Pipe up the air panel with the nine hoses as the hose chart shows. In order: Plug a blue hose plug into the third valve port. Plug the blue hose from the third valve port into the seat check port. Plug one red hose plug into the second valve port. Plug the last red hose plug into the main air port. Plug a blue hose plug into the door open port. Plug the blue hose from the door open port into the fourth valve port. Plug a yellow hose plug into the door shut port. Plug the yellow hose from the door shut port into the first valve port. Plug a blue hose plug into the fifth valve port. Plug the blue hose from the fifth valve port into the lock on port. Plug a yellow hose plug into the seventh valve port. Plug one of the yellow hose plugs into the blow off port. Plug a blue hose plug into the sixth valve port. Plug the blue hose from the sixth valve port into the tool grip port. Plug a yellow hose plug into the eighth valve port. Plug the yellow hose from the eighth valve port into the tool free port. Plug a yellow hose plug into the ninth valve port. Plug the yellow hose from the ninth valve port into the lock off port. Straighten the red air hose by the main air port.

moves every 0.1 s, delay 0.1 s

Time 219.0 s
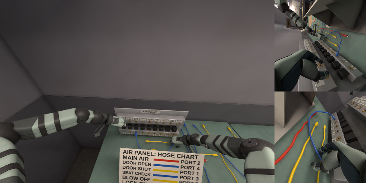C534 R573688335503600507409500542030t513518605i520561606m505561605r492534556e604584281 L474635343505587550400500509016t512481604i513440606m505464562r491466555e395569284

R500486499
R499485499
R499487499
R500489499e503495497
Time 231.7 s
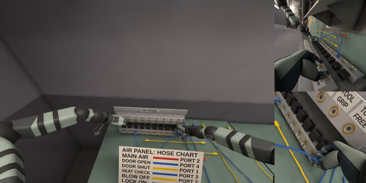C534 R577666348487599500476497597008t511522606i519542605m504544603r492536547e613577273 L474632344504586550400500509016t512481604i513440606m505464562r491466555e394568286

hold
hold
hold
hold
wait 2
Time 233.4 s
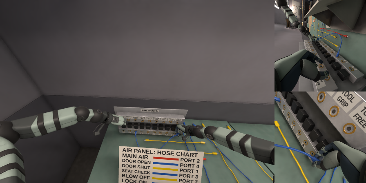C534 R578666348487599500475497597008t511522606i519542605m504544603r492536547e613576273 L474632344505586550400500509016t512481604i513440606m505464562r491466555e394568286

hold
hold
hold
hold
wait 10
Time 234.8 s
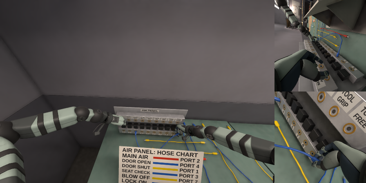C534 R578666348487599500475497597008t511522606i519542605m504544603r492536547e613576273 L474632344505586550400500509016t512481604i513440606m505464562r491466555e394568286

hold
hold
hold
hold
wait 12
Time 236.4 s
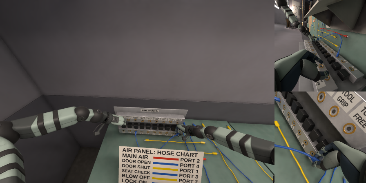C534 R578666348487599500475497597008t511522606i519542605m504544603r492536547e613576273 L474632344505586550400500509016t512481604i513440606m505464562r491466555e394568286

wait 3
R494500503
R495499501
R495499498
R495498496
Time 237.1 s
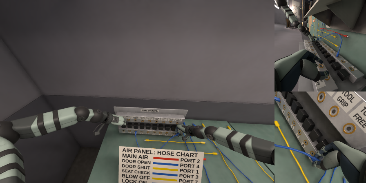C534 R578666347487599500476497597009t511522606i520543605m504545603r492536547e614576272 L474632344505586550400500509016t512481604i513440606m505464562r491466555e394568285

R495498494
R495498493
R496497491t502515496i499493497
R496497490
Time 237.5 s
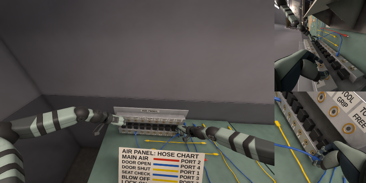C534 R578665344488599499476498597009t511525606i520546606m504548604r492536547e615575269 L474632343505587550400500509016t512481604i513440606m505464562r491466555e394567283

R496497491
R497498492
R497498492
R498498493t502513496m501494497
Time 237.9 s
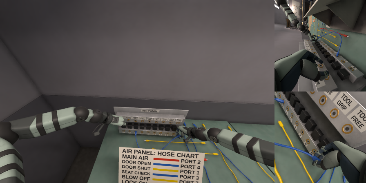C534 R578665342488599498475498597009t511525606i521545605m504548605r492536547e616575268 L474632343505586550400500509016t512481604i513440606m505464562r491466555e394568284

R500499495
hold
hold
hold
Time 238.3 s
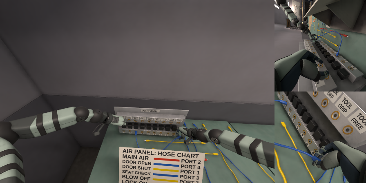C534 R578664340488599498474498597009t511525605i521545605m506547604r492536547e617574267 L474632343505586550400500509016t512481604i513440606m505464562r491466555e395568284

R500499498501499500500
R499499497501498499500
R499498496501498499500t503514496m499494497
R499498496502497498500
